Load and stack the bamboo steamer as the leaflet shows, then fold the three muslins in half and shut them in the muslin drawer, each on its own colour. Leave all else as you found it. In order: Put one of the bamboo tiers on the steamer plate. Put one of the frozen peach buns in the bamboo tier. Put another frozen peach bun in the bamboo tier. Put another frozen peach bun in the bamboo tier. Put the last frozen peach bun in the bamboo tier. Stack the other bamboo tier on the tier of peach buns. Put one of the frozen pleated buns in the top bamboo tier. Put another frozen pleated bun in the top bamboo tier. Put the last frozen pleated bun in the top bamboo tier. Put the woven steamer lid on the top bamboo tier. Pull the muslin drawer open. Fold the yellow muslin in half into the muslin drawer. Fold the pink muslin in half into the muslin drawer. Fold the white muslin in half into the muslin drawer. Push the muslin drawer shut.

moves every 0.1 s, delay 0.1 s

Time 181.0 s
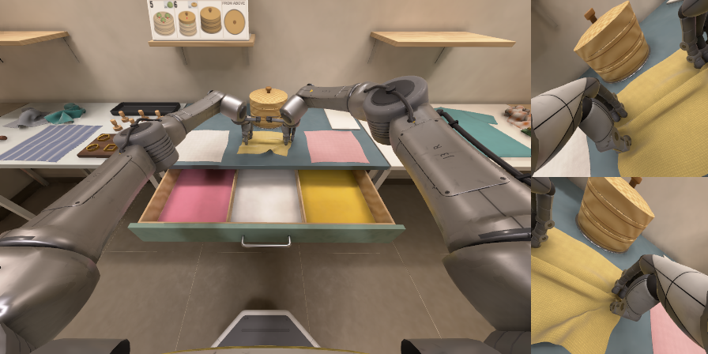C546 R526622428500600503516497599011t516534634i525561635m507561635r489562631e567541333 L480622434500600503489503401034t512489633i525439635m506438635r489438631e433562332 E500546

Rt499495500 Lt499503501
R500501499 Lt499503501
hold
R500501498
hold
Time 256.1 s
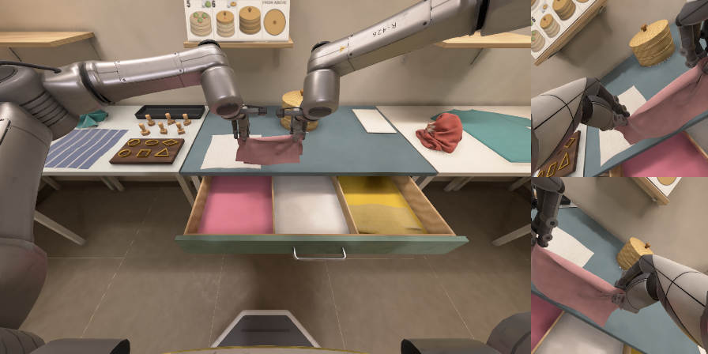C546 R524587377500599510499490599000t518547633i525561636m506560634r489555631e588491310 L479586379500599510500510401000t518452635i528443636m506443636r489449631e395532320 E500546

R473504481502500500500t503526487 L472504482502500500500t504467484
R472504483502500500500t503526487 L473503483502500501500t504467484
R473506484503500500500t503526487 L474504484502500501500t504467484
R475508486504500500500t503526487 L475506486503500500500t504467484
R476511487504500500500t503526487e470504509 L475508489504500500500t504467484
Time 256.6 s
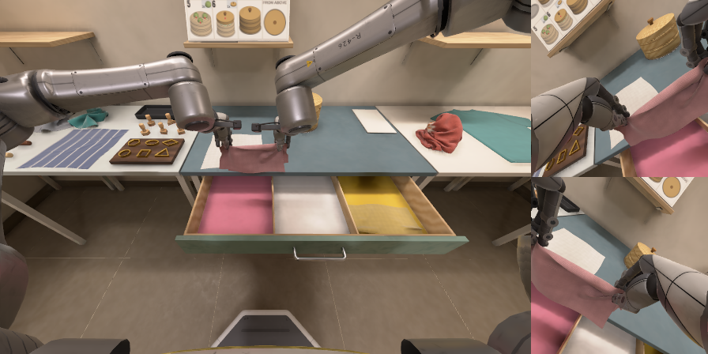C546 R510590369500599515499485599000t518547633i525561636m506560634r489555631e576491314 L465588371500599515500515401000t518452635i528443636m506443636r489449631e382532310 E500546

R476516489505500500500t503526487 L473514490504500500500t504467484
R476521490506500500500t503526487 L472520491505500500500t504467484
R477526491506500500500t503526487 L474526492506500500500t504467484
R480528493506500500500t503526487 L480529493506500501500t504467484
R488528496506500500500t503526487 L488529495505500501500t504467484
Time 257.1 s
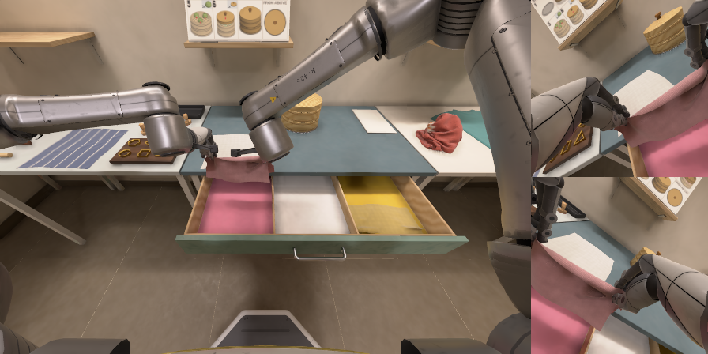C546 R498601365500597524499476597000t518547633i525561636m506560634r489555631e560498320 L452599368500597524500524403000t518452635i528443636m506443636r489449631e371537301 E500546

R495528500505500500500t503526487 L495529497505500500500t504467484
R499531501505500500500t503526487 L499531497505500500500t504467484
R500533501505500500500t503526487 L500533496505499500500t504467484
R500533499504500500500t503526487 L499532498504499500500t504467484
R501532498504500500500t503526487 L500530499504500500500t504467484
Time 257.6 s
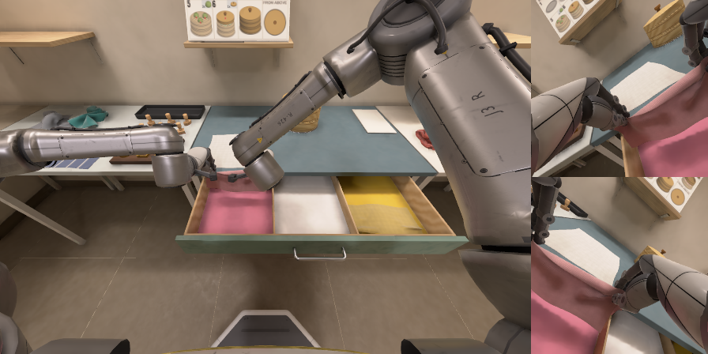C546 R496616366500595531499469595000t518547633i525561636m506560634r489555631e553508325 L450614367500595531500531405000t518453635i528443636m506443636r489449631e370546300 E500546

R502530497t503526487 L501528499t504467484
R502527497t503526487 L501525498t504467484
R501523497t503526487 L502520498t504467484
R500518497t503526487 L501516497t504467484
R500512492t503526487 L501511492t504467484
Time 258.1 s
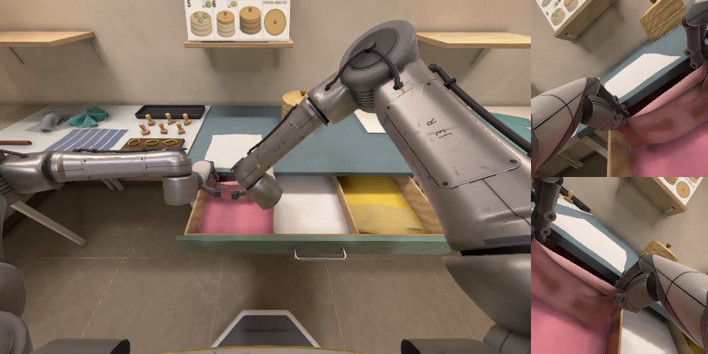C546 R497631365500594534499466594000t518547633i525561636m506560634r489555631e548523330 L450628367500594534500534406000t518453635i528443636m506443636r489449631e371557301 E500546

R500506487499500500500t503526487 L500507487499500500500t504467484
R501502481t503526487e493500499 L501504482t504467484
R501500479t503526487e493500499 L502502482499500500500t504467484
R501500483499500500500t503526487 L502501485t504467484
R501500489t503526487 L501500490t504467484
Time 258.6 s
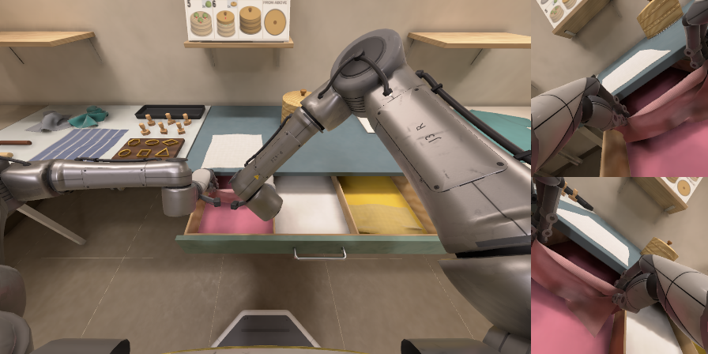C546 R497633358500594533499467594000t518547633i525561636m506560634r489555631e546524330 L450630360500595532500532405000t518453635i528443636m506443636r489449631e370559300 E500546

Rt503526487 Lt504467484
Rt503526487 Lt504467484
Rt503526487 Lt504467484
Rt503526487 L501499499t504467484
Rt503526487 Lt504467484
Rt503526487 Lt504467484
Rt503526487 L502499499t504467484
R502499499t503526487 L503499499t504467484
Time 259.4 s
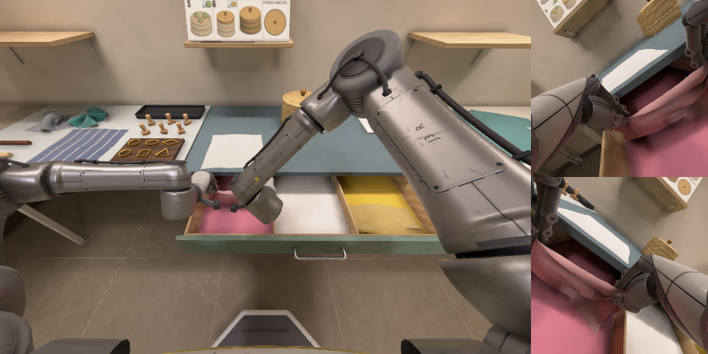C546 R497633356500595532499468595000t518547633i525561636m506560634r489555631e545524330 L450630358500595532500532405000t518453635i528443636m506443636r489449631e370560299 E500546

Rt503526487 Lt504467484
Rt503526487 Lt504467484
Rt503526487 Lt504467484
Rt503526487 Lt504467484
R500498499t503526487 Lt504467484
R501495499t503526487 L501499497t504467484
R501491497501500500500t503526487 L502499494t504467484e497515493
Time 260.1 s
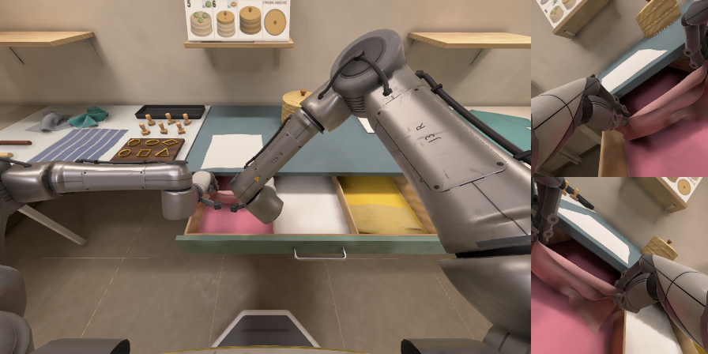C546 R497633356500595532499468595000t518547633i525561636m506560634r489555631e545524330 L451630358500595532500532405000t518453635i528443636m506443636r489449631e370560300 E500546

R502488495502500500500t503526487 L502498491t504467484e491533482
R501489494t503526487 L500498491t504467484e491538478
Rt503526487 L498499495t504467484e496523486
R501498498t503526487 Lt504467484
Rt503526487 L501499500t504467484
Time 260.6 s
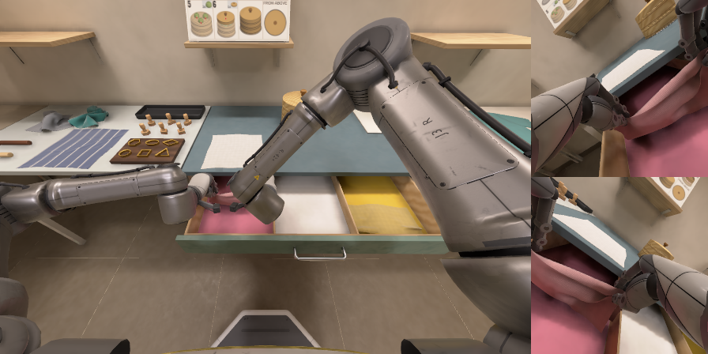C546 R497629355500594534499466594000t518547633i525561636m506560634r489555631e546521329 L451630356500595532500532405000t518453635i528443636m506443636r489449631e367571293 E500546

Rt503526487 Lt504467484
Rt503526487 Lt504467484
Rt503526487 Lt504467484
Rt503526487 Lt504467484
Rt503526487 Lt504467484
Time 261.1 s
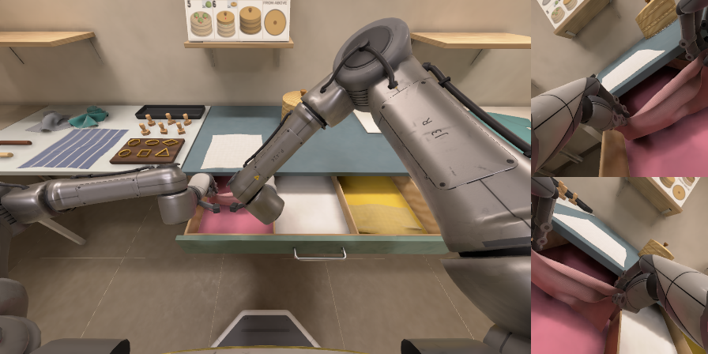C546 R497629354500594534499466594000t518547633i525561636m506560634r489555631e545521329 L451630355500595532500532405000t518453635i528443636m506443636r489449631e367571293 E500546

Rt503526487 Lt504467484
Rt503526487 Lt504467484
Rt503526487 Lt504467484
Rt503526487 Lt504467484e503491506
Rt503526487 Lt504467484e503482510
Rt503526487 Lt504467484e504480511
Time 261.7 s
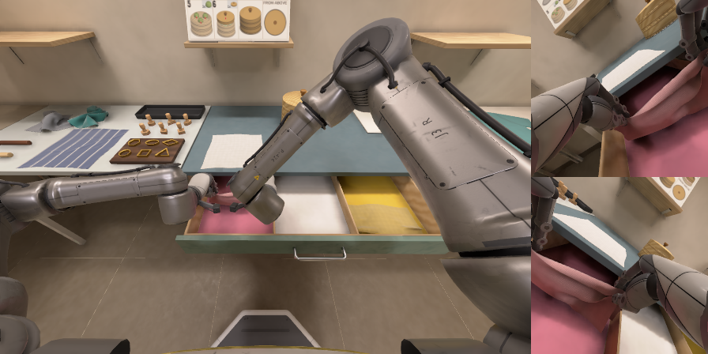C546 R497629354500594534499466594000t518547633i525561636m506560634r489555631e545521329 L451630356500595532500532405000t518453635i528443636m506443636r489449631e368568295 E500546

Rt503526487 Lt504467484
Rt503526487 Lt504467484e502494504
Rt503526487 Lt504467484
Rt503526487 Lt504467484
Rt503526487 Lt504467484
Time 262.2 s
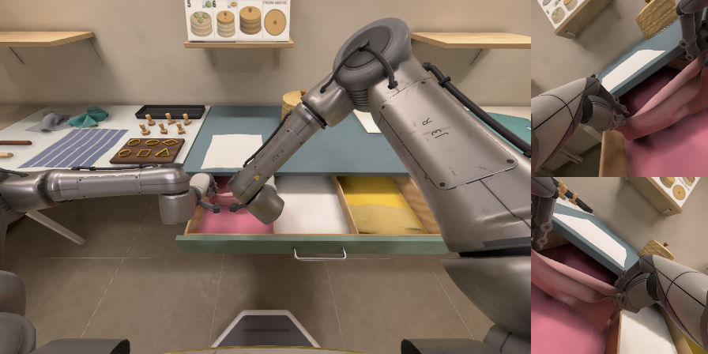C546 R497629354500594534499466594000t518547633i525561636m506560634r489555631e545521329 L451630355500595532500532405000t518453635i528443636m506443636r489449631e368564297 E500546

Rt503526487 Lt504467484
R501499499502499501500t503526487 Lt504467484
R501499499504499501500t503526487 Lt504467484
R501499498508498500500t503526487 Lt504467484
R501499497513497500500t503526487 Lt504467484
R501499495517496501500t503526487 Lt504467484
R501499495518496501500t503526487 Lt504467484
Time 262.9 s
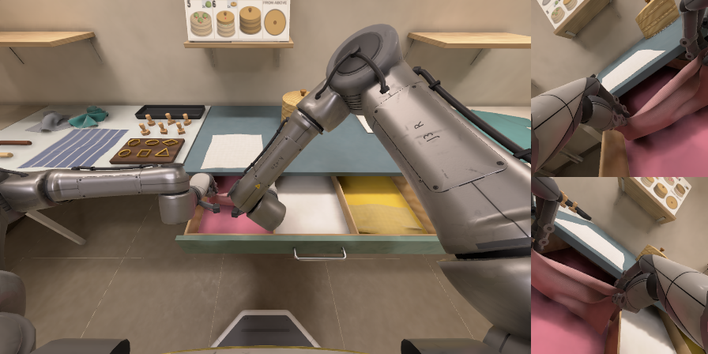C546 R497628354498589546496454589000t518547633i525561636m506560634r489555631e540525329 L451630355500595532500532405000t518453635i528443636m506443636r489449631e368564297 E500546

R500499496516497501500t503526488 Lt504467484
R501500497511498501500t503526488 Lt504467484
R501501498507499501500t503526487 Lt504467484
Rt503526487r500499500 Lt504467484
R501499499t503526487m500492497 Lt504467484
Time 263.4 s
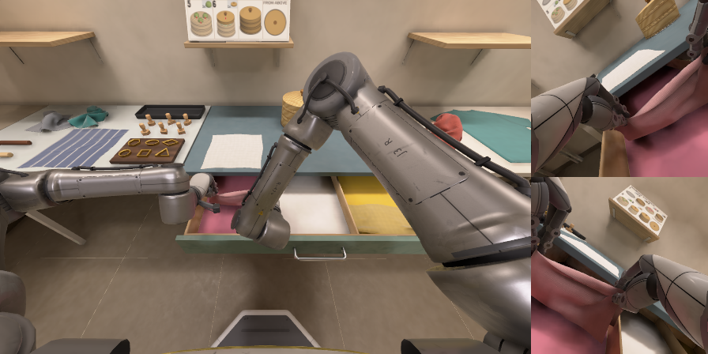C546 R497628354495578562493438578000t518547633i525561636m506560634r489555631e534531329 L451630355500595532500532405000t518453635i528443636m506443636r489449631e368564297 E500546

Rt503526487 Lt504467484
Rt503526487 Lt504467484
Rt503526487 Lt504467484
Rt503526487 Lt504467484
Rt503526487 Lt504467484
R500500496t503526487 L501499499499500500500t504467484
R500501491t503526487 L501499499497500500500t504467484
R501503483499500500500t503526487 L501500496493500500500t504467484
R501505478497500500500t503526487 L500501492490500501500t504467484
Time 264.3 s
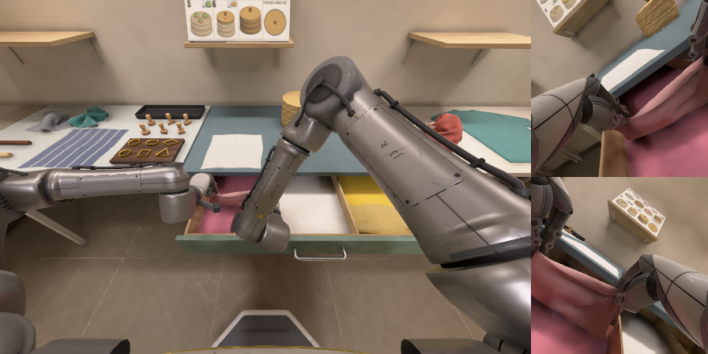C546 R497629352495578563493437577000t518547633i525561636m506560635r489554631e533533329 L451630355500596529500529404000t518453635i528443636m506443636r489449631e368563297 E500546

R501507478495501500500t503526487 L500504487489500501500t504467484
R500508482493501499500t503526487 L501507484489500500500t504467484
R500506489494501499500t503526487 L501507484492500500500t504467484
R500504494496501500500t503526487 L500504487495500500500t504467484
Rt503526487 L500502492t504467484
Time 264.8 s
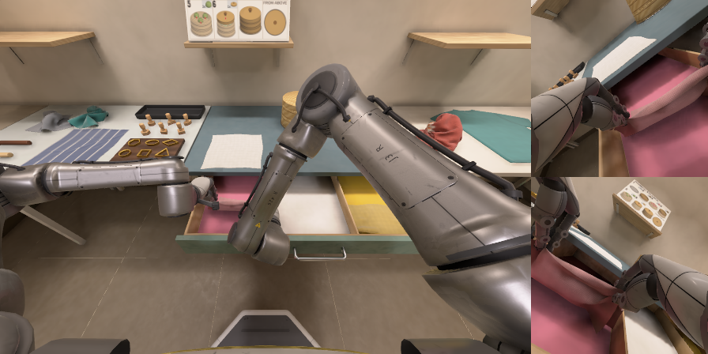C546 R497632343496583556494444583000t518547633i525561636m506560635r489554631e532535329 L451634348500599513500513401000t518452635i528443636m506443636r489449631e368562297 E500546

R501500498t503526487 L501500497499500500500t504467484
Rt503526487 Lt504467484
R501499499t503526487 Lt504467484
Rt503526487 Lt504467484
R501498499t503526487 L501500497t504467484
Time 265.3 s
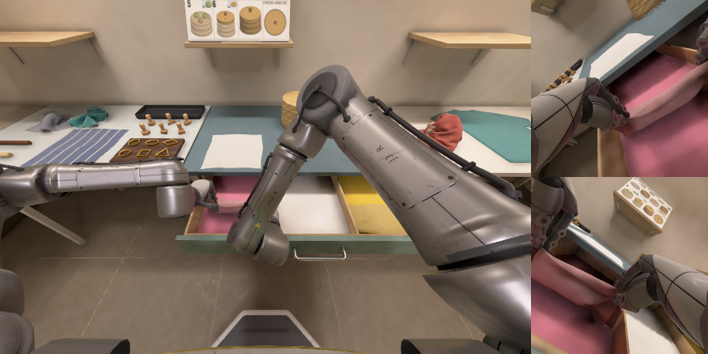C546 R497633343496583555494445583000t518547633i525561636m506560635r489554631e532535329 L451634347500599512500512401000t518452635i528443636m506443636r489449631e368562297 E500546

R500497499t503526487 L501503495499500500500t504467484
R500496498502500500500t503526487 L501506492498500500500t504467484
R500494497503500500500t503526487 L501508489497500500500t504467484
R500494496503500500500t503526487 L501511486497500500500t504468484
R499493495503500500500t503526487 L501514485497500501500t504468484
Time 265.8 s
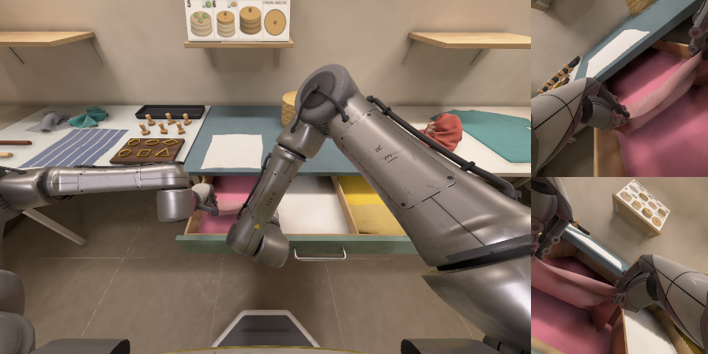C546 R496631342496582557494442582000t518547633i525561636m506560635r489554631e531535328 L451638343500600508500508400000t518452635i528443636m506443636r489449631e368564297 E500546

R498494493504500500500t503526487 L501515486497500501500t504467484
R498495493504500501500t503526487 L501513489t504467484
R499497494t503526487 L500509492499500500500t504468484
R500497496t503526487 L500505495499500500500t504468484
R501498497501500500500t503526487 L500502497t504468484
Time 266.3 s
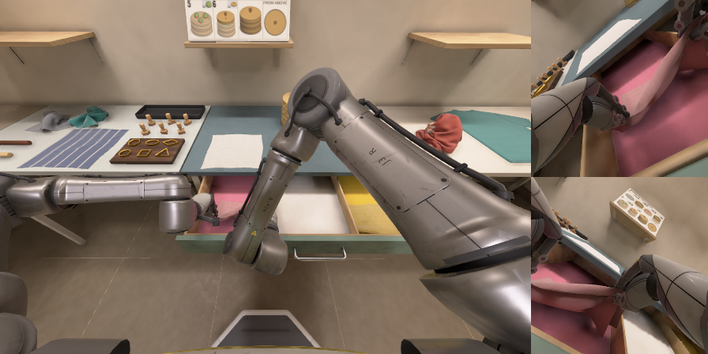C546 R495629340495579561495439579000t518547633i525561636m506560635r489554631e528536327 L451644338500600505500505400000t518452635i529443637m506443636r489449631e368567296 E500546

Rt503526487 Lt504468484
Rt503526487 Lt504468484
Rt503526487 Lt504468484
Rt503526487 Lt504468484
Rt503526487 Lt504468484
R502498501t503526487 L500498500t504468484
R502497503500499500500t503526487 L500495501501500500500t504468484
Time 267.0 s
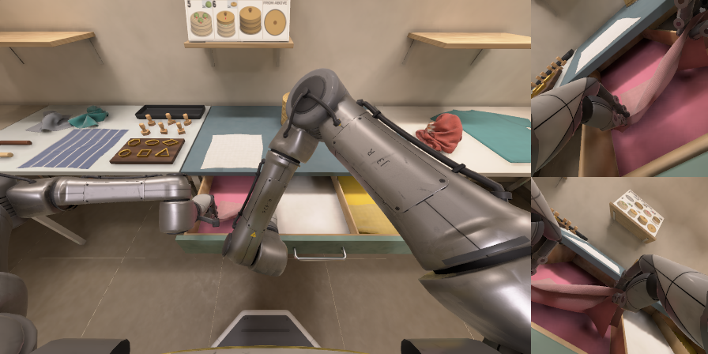C546 R495629339496579561494438579000t518547633i525561636m506560635r489554631e527536327 L451644338500600504500504400000t518452635i529443637m506443636r489449631e368567296 E500546

R503494506501498500500t503526487 L499490504502500500500t504468484
R503490509501496500500t503526487 L499484508503500501500t504468484
R503489513501494500500t503526487 L499478513503500501500t504468484
R504489517501492500500t503526487 L500475516504500500500t504468484
R505490520502491501500t503526487 L501475518505500500500t504468484
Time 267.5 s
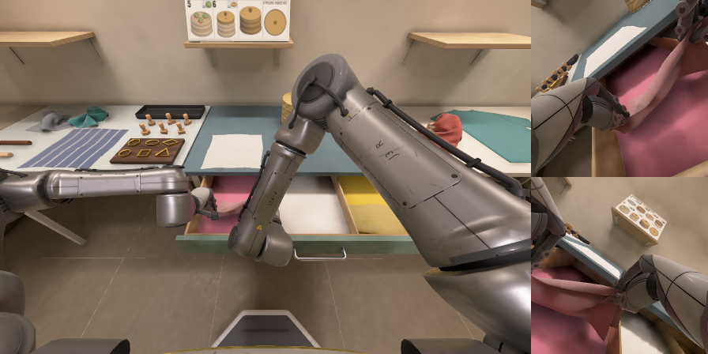C546 R496625345491578562488437577000t518547633i525561636m506560635r489554631e530529327 L450636343500600509500509400000t518452635i529443637m506443636r489449631e368562297 E500546

R504492521502491501500t503526487e509482499 L501475519506500500500t504468484
R504495521501492500500t503526487e491478492 L501476521506500500500t504468484
R502496521501492500500t503526487e465475481 L500476522506500500500t504468484
R500497520501491500500t503526487e444480471 L499479523506500500500t504468484
R500498516501493500500t503526487e445490471 L500482523507500500500t504468484
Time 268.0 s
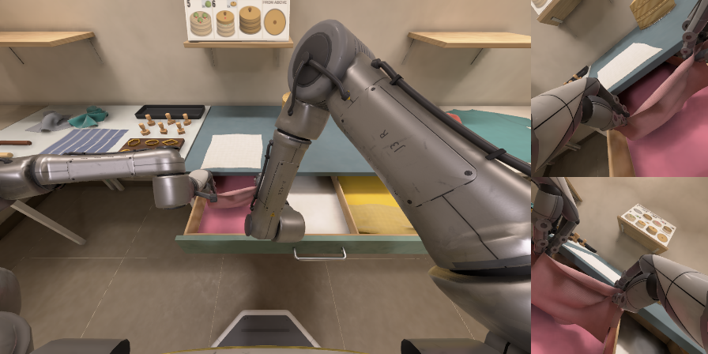C546 R496623355481577562478436573000t518547633i525561636m506559635r489554631e526520324 L450625353500598518500518402000t518452635i529443637m506443636r489449631e368557297 E500546

R501498508501497500500t503526487e467498482 L501488518506500500500t504468484
R502499502t503526487e487501493 L502494510t504468484
Rt503526487 Lt504468484
Rt503526487 Lt504468484
Rt503526487 L500499498501500500500t504468484
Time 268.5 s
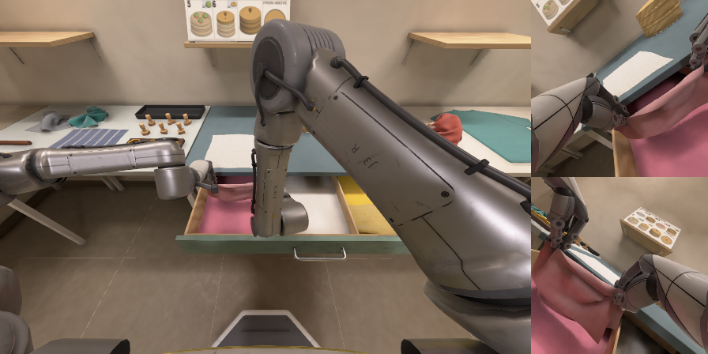C546 R496623359479576561474435572000t518547633i525561636m506559635r489554631e511518316 L450621360500597524500524403000t518452635i529443636m506443636r489449631e368556299 E500546

Rt503526487 Lt504468484
Rt503526487 Lt504468484
Rt503526487 Lt504468484
Rt503526487 Lt504468484
Rt503526487 Lt504468484
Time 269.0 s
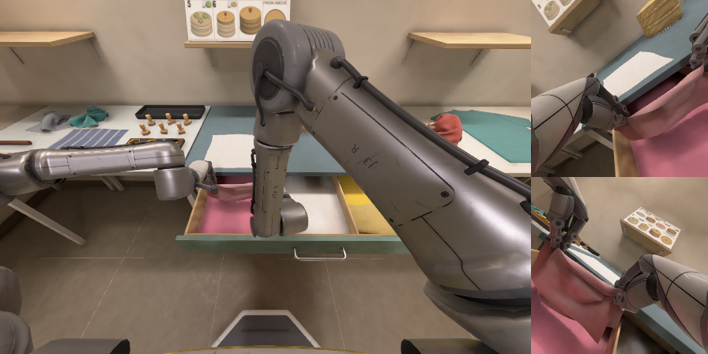C546 R496623359479576561474435572000t518547633i525561636m506559635r489554631e511518316 L450621360500597524500524403000t518452635i529443636m506443636r489449631e368556298 E500546

Rt503526487 Lt504468484
Rt503526487 Lt504468484
Rt503526487 Lt504468484
Rt503526487 Lt504468484
Rt503526487 Lt504468484
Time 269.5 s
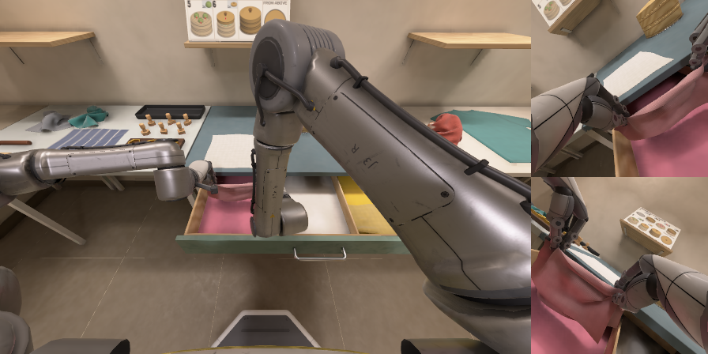C546 R496623359479576561474435572000t518547633i525561636m506559635r489554631e511518316 L450621360500597524500524403000t518452635i529443636m506443636r489449631e368556298 E500546

R501499500499500500500t503526487 L501499500t504468484
R501500501497502500500t503526487e508497503 L501499501t504468484
R500502503494505499500t503526487e517493507 L500500504t504468484
R500503507490509498500t503526487e531489512 L500502508t504468484
R500504511487512497500t503526487e539487514 L500503511500499500500t504468484
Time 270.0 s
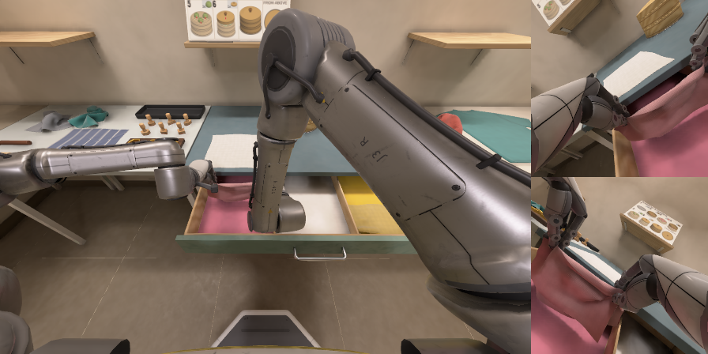C546 R496624360482580558477440576000t518547633i525561636m506559635r489554631e514516317 L450622361500597524500524403000t518452635i529443636m506443636r489449631e369556299 E500546

R501504512485513497500t503526487e543491515 L501503511t504468484
R500503510486512497500t503526487e538495513 L501502510t504468484
R500501507489508498500t503526487e528499509 L500501506500500500500t504468484
R499501503493505499500t503526487e516501505 L499501503t504468484
Rt503526487 Lt504468484
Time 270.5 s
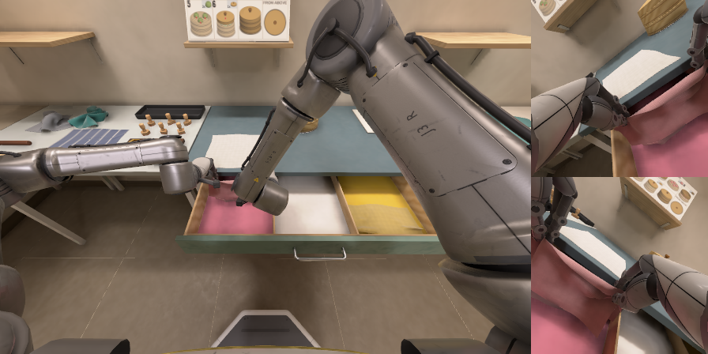C546 R496626364497591541492459591000t518547633i525561636m506559635r489554631e533512323 L450623366500597524501524403000t518452635i529443636m506443636r489449631e370557300 E500546

Rt503526487 Lt504468484
Rt503526487 Lt504468484
Rt503526487 Lt504468484
R501501495t503526487e504504503 L501502494499500501500t504468484
R501511477497501500500t503526487e510515508 L501510477495500501500t504468484
R500521459493502500500t503526487e506523509 L501520461492500500500t504468484
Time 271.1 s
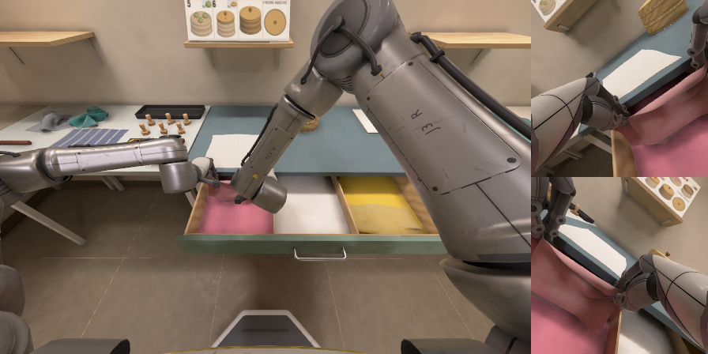C546 R496627364497592540492460591000t518547633i525561636m506559635r489554631e534512324 L450624366500597523501523403000t518452635i529443636m506443636r489449631e370557300 E500546

R500529452489503500500t503526487e503526509 L499527454491500500500t504468484
R500531454486503499500t503526487e510530511 L498530456491500500500t504468484
R500530462484503499500t503526487e513528510 L500531461492500500500t504468484
R501526471484503500500t503526487e511521507 L502530467493500500500t504468484
R501520479486502501500t503526487e508514504 L502526475494500500500t504468484
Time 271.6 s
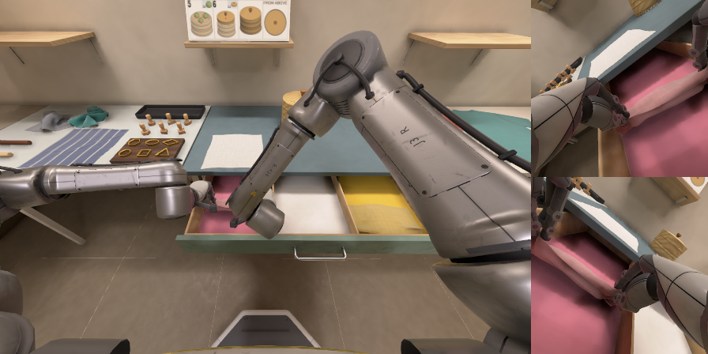C546 R496642341500598519497481598000t518547633i525561636m506559635r489554631e539527329 L449639343500600508501508400000t518452635i529443637m506443636r489449631e367565296 E500546

R501515483489502500500t503526487e506511503 L501521482496500500500t504468484
R501509490493501500500t503526487 L501513490498500500500t504468484
R501505495496501500500t503526487 L502507494498500500500t504468484
R501502498t503526487 Lt504468484
R501500498499500500500t503526487 Lt504468484
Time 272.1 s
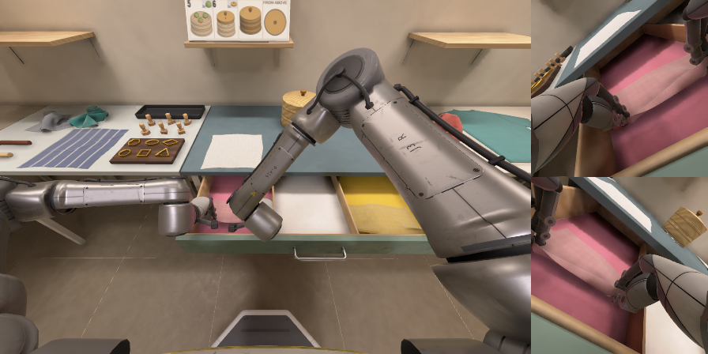C546 R496648335500600505499495600000t518547633i525561636m506559635r489554631e541530330 L449647337500600503501503400000t518452635i529443637m506443636r489449631e368569295 E500546

Rt503526487 Lt504468484
Rt503526487 L500499499t504468484
Rt503526487 Lt504468484
Rt503526487 Lt504468484
Rt503526487 Lt504468484
Rt503525488i496480492m500494497r500501500 Lt504469485i492519492m500510495r500499500
Rt500511494i498492496m500503499r500509501 Lt501485493i495507497m500500498r499491501
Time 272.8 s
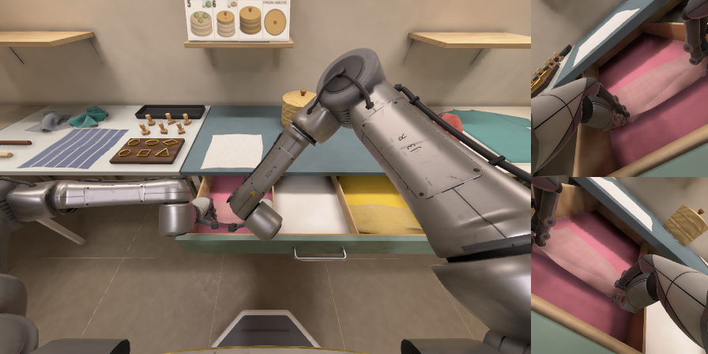C546 R496648334500600504499496600000t518547633i525561636m506559635r489554631e541530330 L449648336500600502501502400000t518452635i529443637m506443636r489449631e368569295 E500546

Rt496485501i500512500m500513500r500518501 Lt497513499i496486500m500485499r499475502
Rt495468502i500520500m500525501r500528500 Lt495528500i497474500m500472500r500466501
Rt494467502i500520500m500522501r500520499 Lt495531501i499475499m500475500r501477499
Rt497480500i500516500m500514501 Lt496523500i498481499m500485500r501489498
Rt499494499i500508499m500505500r500506500 Li498492499r500496499
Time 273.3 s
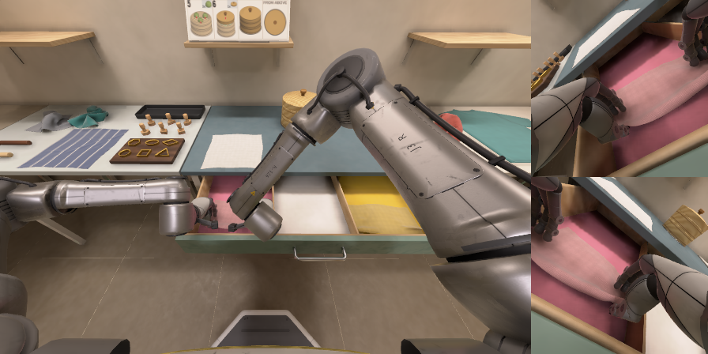C546 R496648334500600504499496600043t514521635i524579636m507582635r489581632e541530330 L449648336500600502501502400040t514475635i527421636m507418636r489416633e368569295 E500546

hold
Lt500501500
hold
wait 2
R501496500 L501496499
R501491500499500500500 L502493498
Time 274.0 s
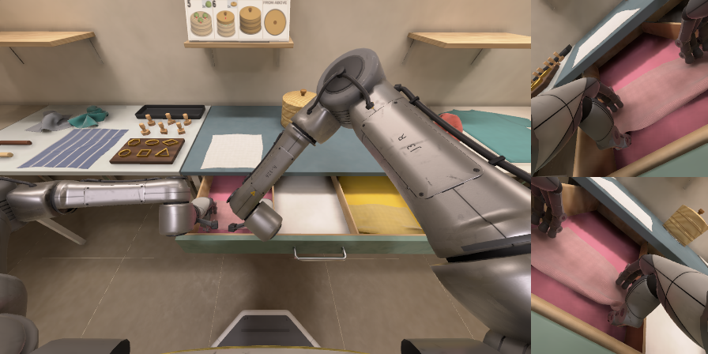C546 R496648334500600504499496600056t513515634i525587635m507586635r489587632e541529330 L449647336500600502501502400056t513485634i525413635m506413635r489412632e368568295 E500546

R501484500 L502486499
R501478501498500501500 L502481500499500501500
R501476506498500501500 L502477504
R501477510498500500500 L503476508
R501480516498500500500 L502480515498500500500
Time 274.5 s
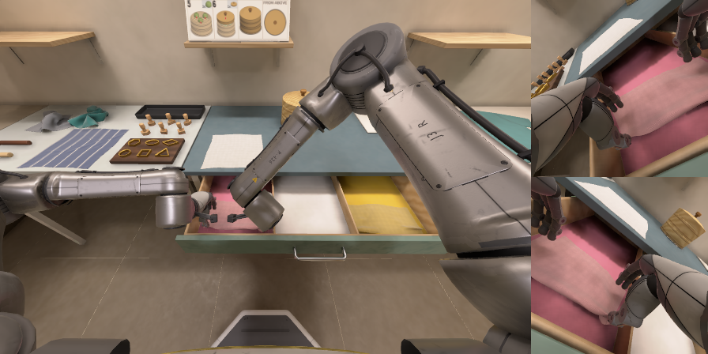C546 R496638337499600502500498600056t513515634i525587635m507587635r489587632e546520329 L450638338499600501501501400056t513485634i525413635m506413635r489412632e368563296 E500546

R501483519 L500484519
R501489518499500500500 L500490517
R500493512 L500494511
R500496506 L501498505
hold
